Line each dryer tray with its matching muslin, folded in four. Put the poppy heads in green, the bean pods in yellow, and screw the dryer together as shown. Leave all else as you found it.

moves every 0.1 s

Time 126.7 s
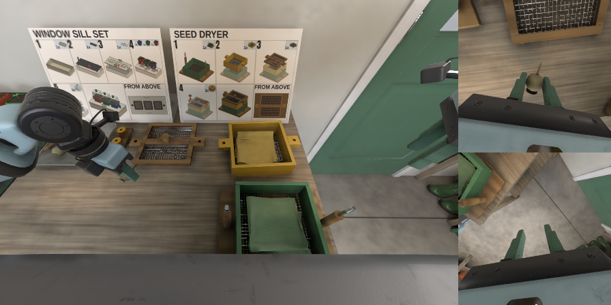C554 R594569296500600500551500586040e643542243 L435601301508600501594493466032e367554259 E500554

L559499491500507497500e530510539
L557498491500507497500e533507538
L556496492501507498500
L556494493501507498500
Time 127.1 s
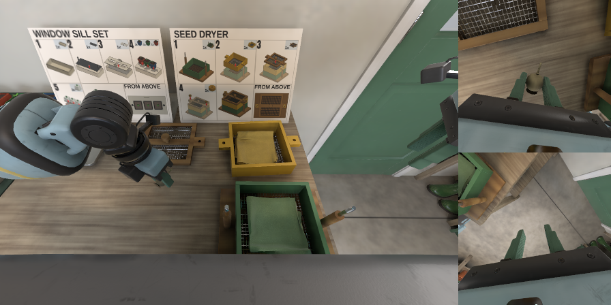C554 R594569296500600500551500586040e643542243 L460600297511599500589490456032e381558276 E500554

L556491495501507497500
L555487496501507497500
L555484496501507498500
L555482493501507498500e551491526
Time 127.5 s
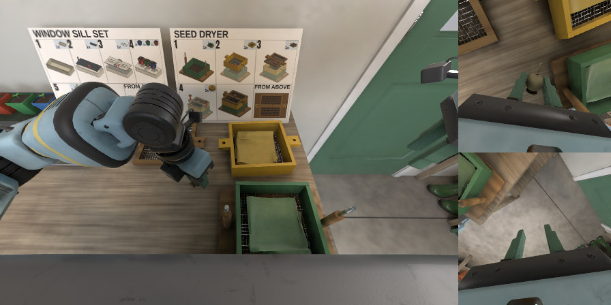C554 R594569296500600500551500586040e643542243 L484595295514599500584488447032e402559290 E500554

L555482490501507498500e551489522
L553485486501507497500e551491517
L552489482501507497500
L551493478501507497500
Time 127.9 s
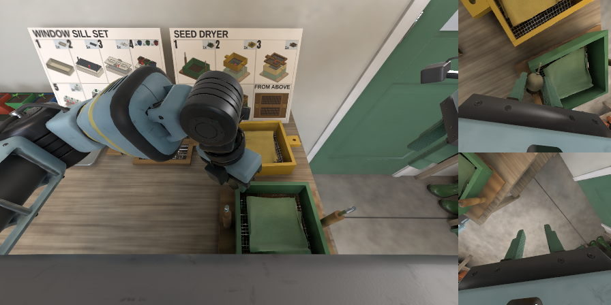C554 R594569296500600500551500586040e643542243 L507588289517599500577487438032e424555298 E500554

L549497474502507498500
L547503473502507498500
L543510475501507497500
L531519481501505498500
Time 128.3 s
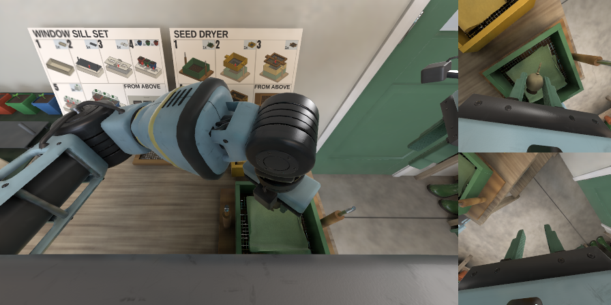C554 R594569296500600500552500586040e643542243 L528589278520598500570486430032e445556298 E500554

L518525489
L508526495
L503523499
L500517500
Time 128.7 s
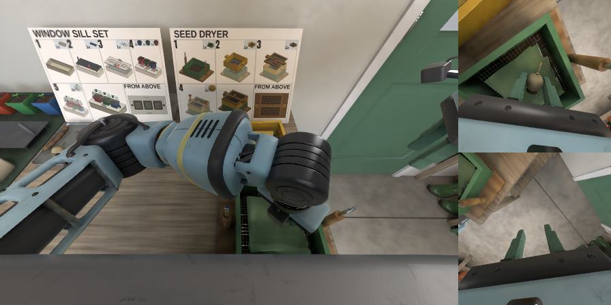C554 R594569296500600500551500586040e643542243 L533600275520598500569486429032e449561297 E500554

L500510500
L500507500
L499507500500500500511
L499505500
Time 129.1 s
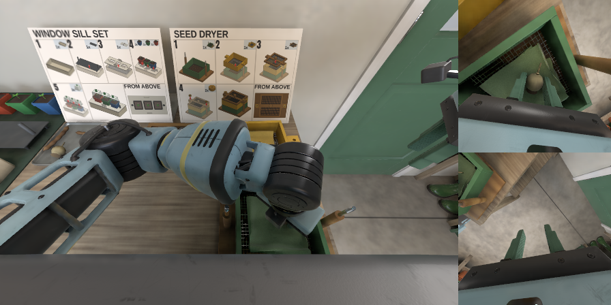C554 R594569296500600500551500586040e643542243 L533604275520598500569486429039e449564296 E500554

hold
hold
hold
hold
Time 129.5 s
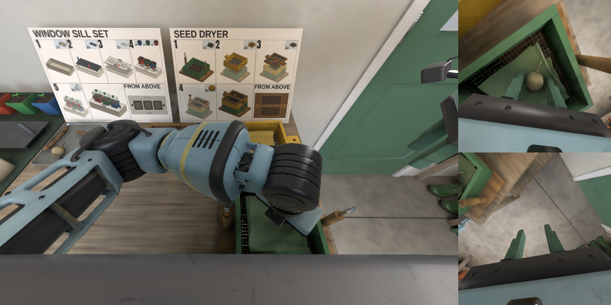C554 R594569296500600500551500586040e643542243 L533604275520598500569486429043e449564296 E500554

hold
L500486500e500490503
L499472501e501482504
L496467502e499483504
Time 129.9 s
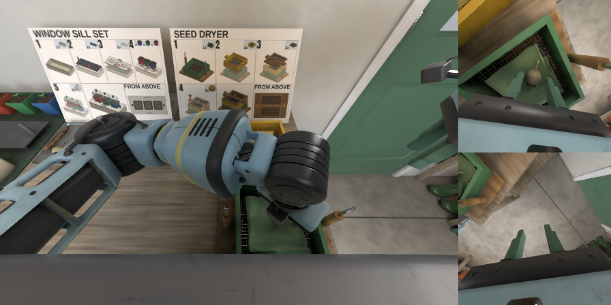C554 R594569296500600500551500586040e643542243 L532597275520598500569486429043e449560297 E500554

L489471503499499500504e492485504
L472482509499496501500
L457492514499493501497
L449499516498492502500
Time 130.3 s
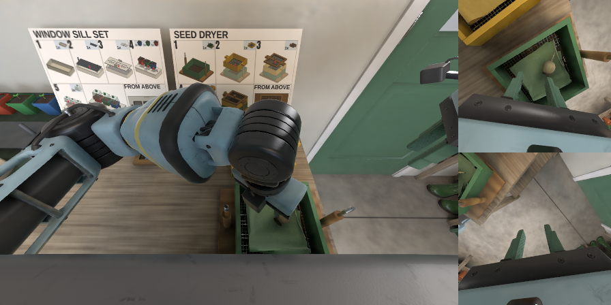C554 R594569296500600500551500586040e643542243 L519590280520598500574486434044e439556299 E500554

L448500517498492502500
L450500516498493502500
L450501516499493502500
L451500516499493503500
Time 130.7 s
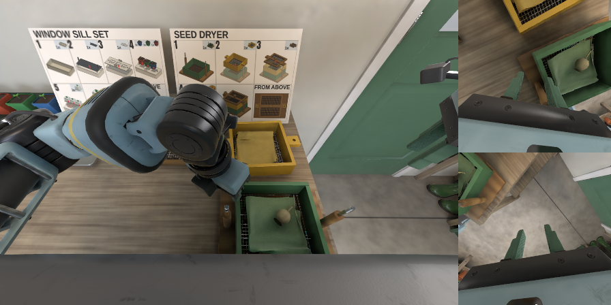C554 R594569296500600500551500586040e643542243 L497590287517599500581486443044e416558296 E500554

L451499516499492503500
L451499516498492502500
L449501516498493502500e452495477
L449501516499493502500
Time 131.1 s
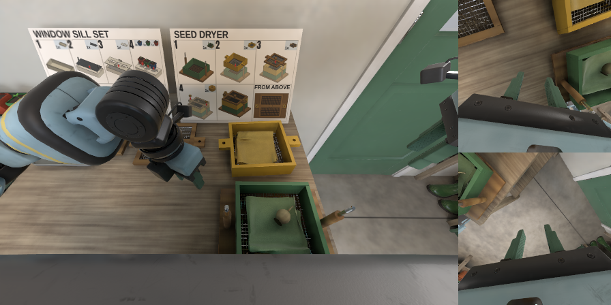C554 R594569296500600500551500586040e643542243 L475590294514599500587487452044e396557287 E500554

L449500516499492502500
L449500515499492502500
L449499516499493502500
L450498516499493503500
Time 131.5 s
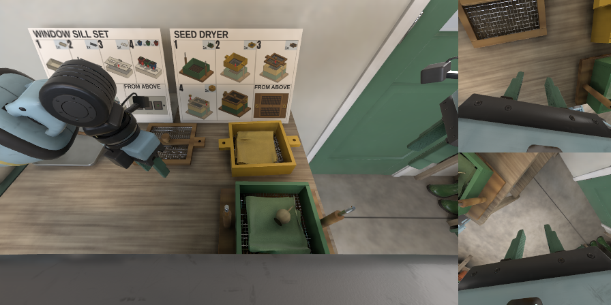C554 R594569296500600500551500586040e643542243 L453590300512599500592489463044e379554274 E500554

L451498516499492503500
L451499516500492502500
L450500516500492502500
L450501516499493502500e482491475
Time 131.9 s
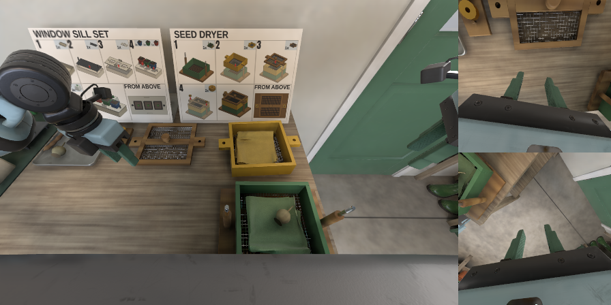C554 R594569296500600500551500586040e643542243 L432589307509600500596491474044e368552262 E500554

L449500517499493502500
L450499518500492502500
L450498518500492503500
L449499517500493503500
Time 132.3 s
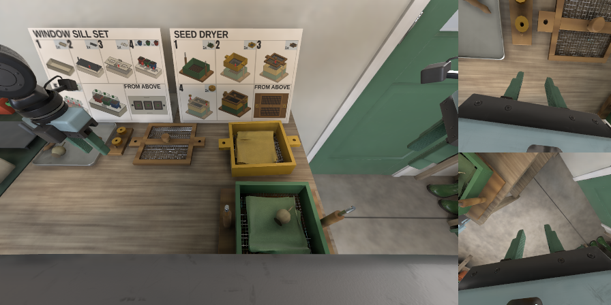C554 R594569296500600500552500586040e643542243 L409589315506600500599494485044e363549254 E500554

L449499516500493502500
L450499516500492502500
L449499516500492502500
L449500516500492502500
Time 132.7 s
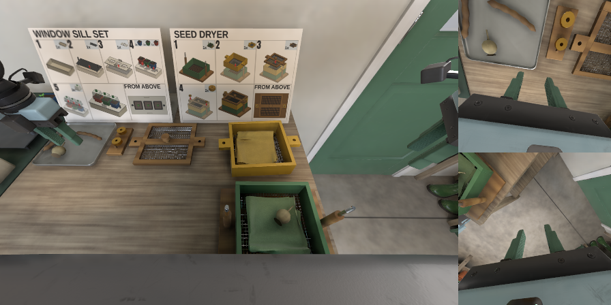C554 R594569296500600500551500586040e643542243 L387588322504600500600496496044e361548250 E500554

L449500516500492503500e500494501
L450500515500493503500
L452502514500493502500
L462513512500494502500
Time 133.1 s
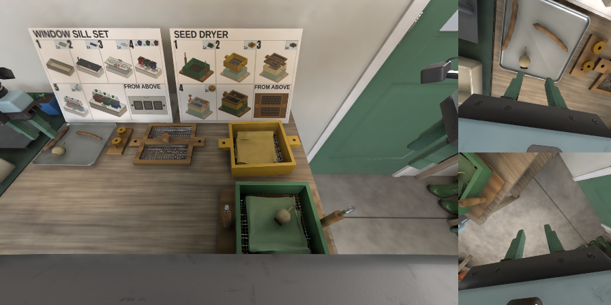C554 R594569296500600500551500586040e643542243 L366589328501600500600499507044e362547252 E500554

L474522510501496502500
L486525506
L494522503500499501500
L499513501
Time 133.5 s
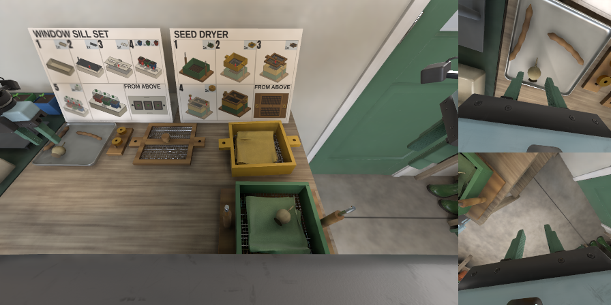C554 R594569296500600500551500586040e643542243 L361599330500600499599500510044e363549253 E500554

L500505500
hold
hold
hold
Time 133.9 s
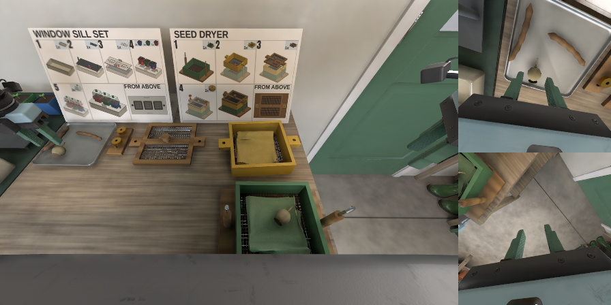C554 R594569296500600500551500586040e643542243 L361600330500600500599500510044e363550253 E500554

L501509498500497500500
L502519496500494500500
L502521497500495500500
L501517499
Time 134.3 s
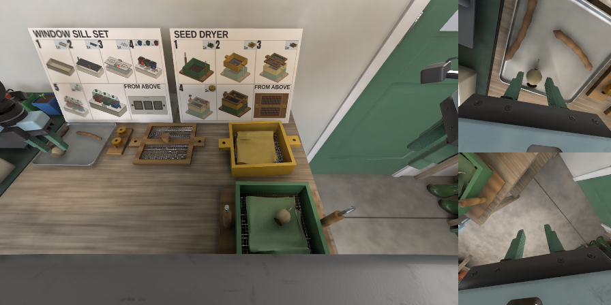C554 R594569296500600500551500586040e643542243 L361606329500600500599501516044e363552252 E500554

L501515500
L501514500
L500509500
hold
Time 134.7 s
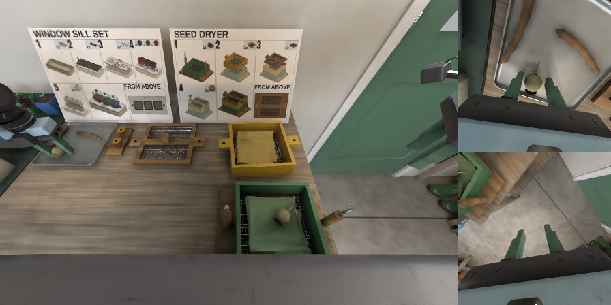C554 R594569296500600500551500586040e643542243 L361611329500600500599501516044e363553252 E500554

hold
L500499500500500500497
hold
hold
L500500500500500500497
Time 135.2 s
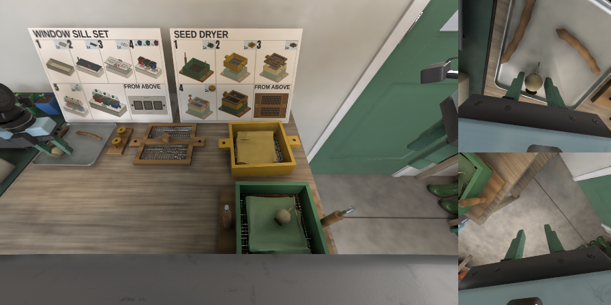C554 R594569296500600500551500586040e643542243 L361611329500600500599501516041e363553252 E500554

hold
L500500500500500500497
hold
L500500500500500500497
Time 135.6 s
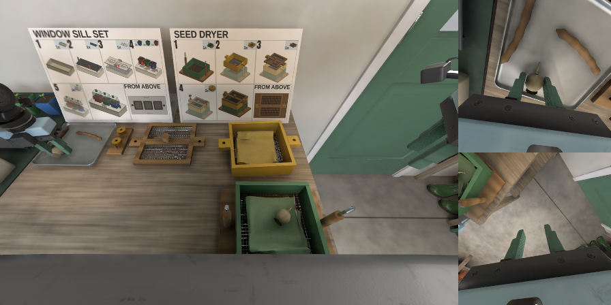C554 R594569296500600500551500586040e643542243 L361611329500600500599501516035e363553252 E500554

hold
L500500500500500500497
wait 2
L500499500
L500490501
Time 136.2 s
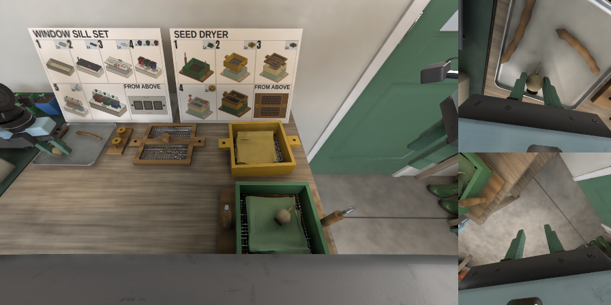C554 R594569296500600500551500586040e643542243 L361611329500600500599501516032e363553252 E500554

L500481501
L500479500
L500482500
L500489501
